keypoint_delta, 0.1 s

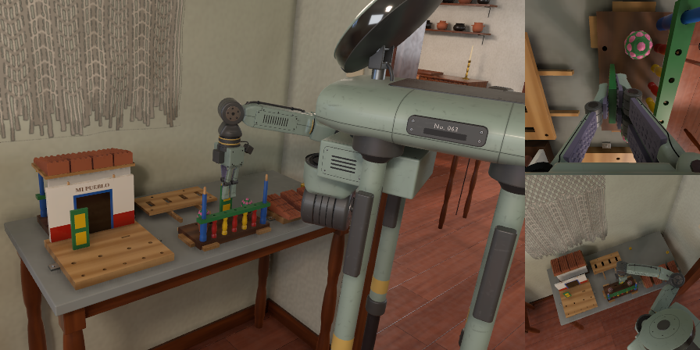R -70 500 1266, 0 100 0, 64 0 -77, 7. Base. Camera 590, 2 33 94, 100 -7 0

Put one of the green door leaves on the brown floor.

R500505500505501495496501505
